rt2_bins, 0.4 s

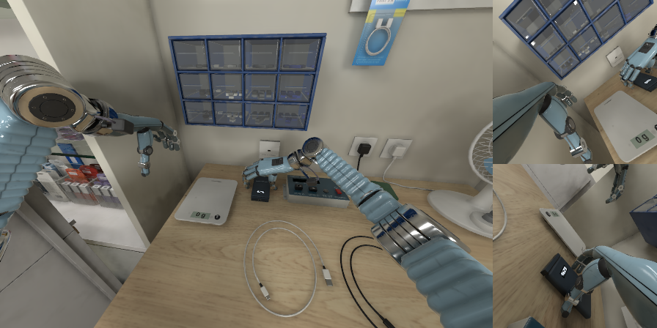R 669 29 18, 23 2 -97, 0 100 2, 90, tips 16 36 127, 25 142 128, 6 142 128, -11 143 122, -27 145 106. L 514 299 214, 0 0 -100, -100 0 0, 108, tips 16 -23 126, 25 -155 127, 6 -155 127, -11 -156 122, -28 -156 103. Camera 164 14 433, 84 13 -53, 15 -99 0

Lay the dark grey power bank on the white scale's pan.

0 128 128 126 128 128 128 41 128 128 128 128 128 127 128 128 128 128 128 128 128 128 128 128 128 128 128 128 128 0 128 128 128 128 128 128 128 128 128 128 128 128 128 128 128
